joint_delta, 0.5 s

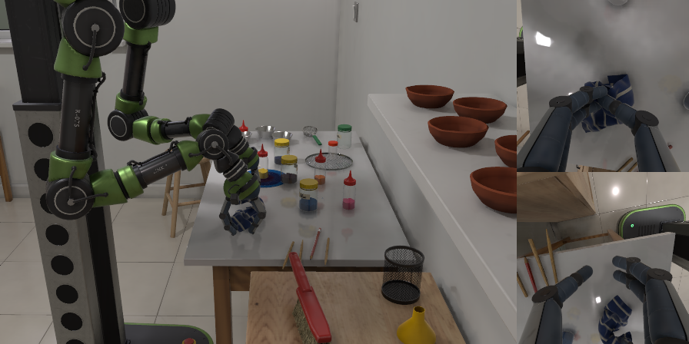R joints -25 -20 128 -18 -72 -153, 373 -122 83, 0 0 -100, -100 4 0, 28, tips 0 -23 145, 12 22 147, -12 22 147. L joints -25 -24 127 -25 -71 -141, 352 141 56, -1 1 -100, 98 21 0, 0, tips 0 2 141, 12 -3 143, -12 -7 145. Torso joints 618. Base. Camera 507 -1347 728, -7 93 -37, 100 7 -1

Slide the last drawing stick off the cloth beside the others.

R499494499503508497501t500500500i500500500m500500500 L513493465499545507500t500488494i500509496m500515493 B500500500
